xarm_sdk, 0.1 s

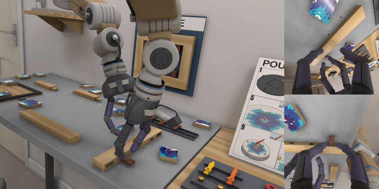R 423 -131 856, -12 19 -98, -84 -54 0, 24, tips 0 -21 146, 0 20 146. L 453 -56 871, 23 -36 -90, 94 -17 30, 46, tips 0 32 146, 0 -31 146. Base. Camera 254 -550 1125, 39 88 -28, 92 -38 10
right.set_servo_cartesian([423.0, -131.2, 855.7, -179.8, 12.7, -57.5])
right.set_gripper_position(161)
right.move_thumb(0.0, -20.7, 145.7)
right.move_index(0.0, 19.8, 146.4)
left.set_servo_cartesian([453.3, -55.8, 871.5, 161.4, 17.7, 74.1])
left.set_gripper_position(308)
left.move_thumb(0.0, 31.5, 146.1)
left.move_index(0.0, -30.7, 146.4)
base.move(0.0, 0.0, 0.0)

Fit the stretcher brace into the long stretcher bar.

right.set_servo_cartesian([410.6, -117.7, 895.6, -180.0, 13.6, -57.5])
right.set_gripper_position(168)
right.move_thumb(0.0, -21.2, 145.7)
right.move_index(0.0, 21.1, 146.4)
left.set_servo_cartesian([452.2, -38.9, 903.3, 163.2, 17.3, 76.5])
left.set_gripper_position(329)
left.move_thumb(0.0, 31.9, 146.1)
left.move_index(0.0, -32.8, 146.4)
